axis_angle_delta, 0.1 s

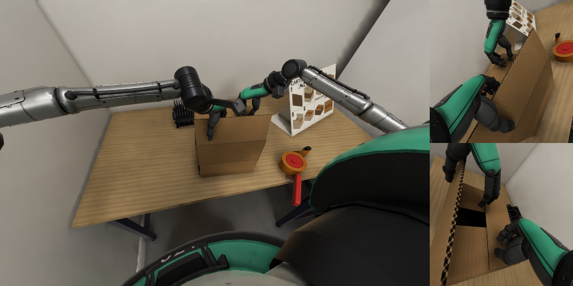R 464 -327 1038, 2 1 -100, 75 66 2, 15, tips 15 33 124, 21 66 127, 4 61 125, -13 61 121, -28 63 109. L 416 -179 1059, -1 1 -100, -67 74 1, 77, tips 16 1 124, 21 -91 125, 4 -92 125, -12 -93 122, -28 -92 108. Base. Camera 83 -29 1410, 59 -26 -76, -39 -92 1

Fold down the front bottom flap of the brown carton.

right position: -0.1 -0.1 -0.9; rotation: -0.33 0.91 0.25 1.1; gripper: 1.4; thumb: 0.0 0.0 0.0; index: 0.1 -0.2 0.0; middle: 0.0 0.0 0.0; ring: 0.0 0.0 0.0; little: 0.0 0.0 0.0
left position: 0.6 -0.2 -1.4; rotation: -0.55 -0.79 -0.26 0.5; gripper: 6.1; thumb: -0.4 -0.9 0.0; index: 0.0 0.0 0.0; middle: 0.0 0.1 0.0; ring: 0.0 0.0 0.0; little: 0.0 -0.2 -0.1
base: 0.0 0.0 0.0
